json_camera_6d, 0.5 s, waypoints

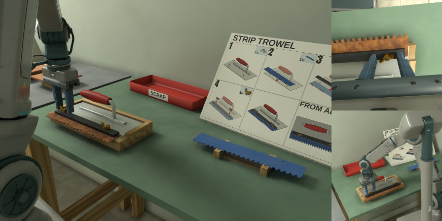R -308 -11 853, -1 92 40, -81 -24 53, 42. Base. Camera 396, 1 -92 -40
{"arm": {"position": [-0.308, -0.011, 0.853], "rotation": [-0.581, 0.317, -0.749, -0.814, -0.242, 0.528], "gripper": 0.042}, "base": [0.000, 0.000, 0.000]}

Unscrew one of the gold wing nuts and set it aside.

{"arm": {"position": [-0.308, -0.011, 0.853], "rotation": [-0.694, 0.278, -0.664, -0.720, -0.285, 0.633], "gripper": 0.005}, "base": [0.000, 0.000, 0.000]}
